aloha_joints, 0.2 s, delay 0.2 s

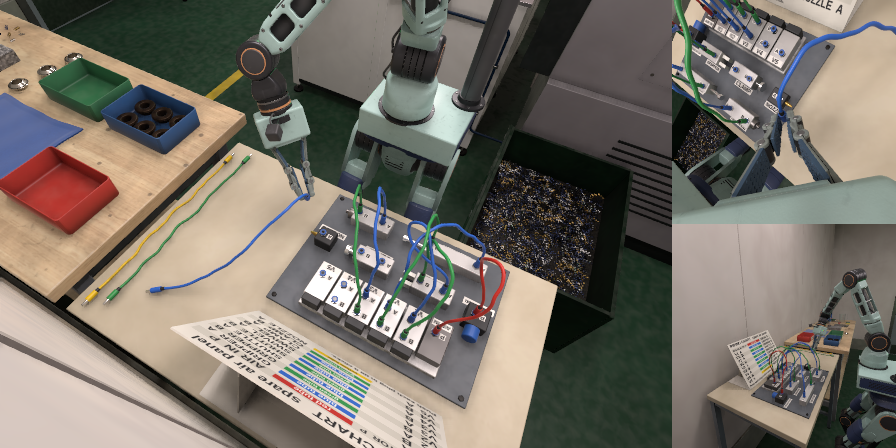R joints -8 20 -44 122 46 60 -112, 407 -84 1005, 15 41 -90, 74 -65 -17, 11. Torso joints 380. Base. Camera 860 223 1651, -51 -25 -82, -49 87 4
[-0.144, 0.352, -0.775, 2.137, 0.807, 1.050, -1.952, 0.08, 0.380, 0.000, 0.000, 0.000]

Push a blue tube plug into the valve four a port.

[-0.092, 0.423, -0.618, 2.125, 1.099, 1.082, -2.264, 0.00, 0.380, 0.000, 0.000, 0.000]
